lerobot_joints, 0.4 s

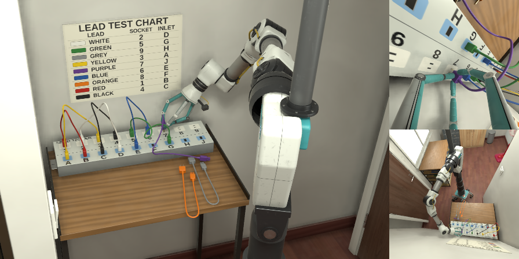R joints 41 89 -104 65 16 38 54, 405 -716 901, 58 23 -78, 69 36 63, 13, tips 0 -5 195, 16 6 199, -16 6 198. Torso joints 518. Base. Camera 100 1110 2116, 9 -83 -56, -99 -12 3
{"j1.pos": 40.9, "j2.pos": 89.0, "j3.pos": -103.8, "j4.pos": 65.1, "j5.pos": 15.8, "j6.pos": 38.3, "j7.pos": 53.6, "grip.pos": 8, "thumb_x.pos": 0.0, "thumb_y.pos": -4.9, "thumb_z.pos": 195.4, "index_x.pos": 16.1, "index_y.pos": 6.4, "index_z.pos": 198.5, "middle_x.pos": -15.8, "middle_y.pos": 5.8, "middle_z.pos": 198.3, "t1.pos": 518.2, "forward.pos": 0.0, "left.pos": 0.0, "turn_left.pos": 0.0}

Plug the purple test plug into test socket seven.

{"j1.pos": 40.4, "j2.pos": 88.2, "j3.pos": -104.0, "j4.pos": 64.1, "j5.pos": 16.8, "j6.pos": 38.8, "j7.pos": 53.0, "grip.pos": 0, "thumb_x.pos": 0.0, "thumb_y.pos": -2.9, "thumb_z.pos": 194.5, "index_x.pos": -13.0, "index_y.pos": 1.4, "index_z.pos": 187.5, "middle_x.pos": 11.2, "middle_y.pos": 0.8, "middle_z.pos": 188.3, "t1.pos": 518.2, "forward.pos": 0.0, "left.pos": -0.1, "turn_left.pos": 0.0}
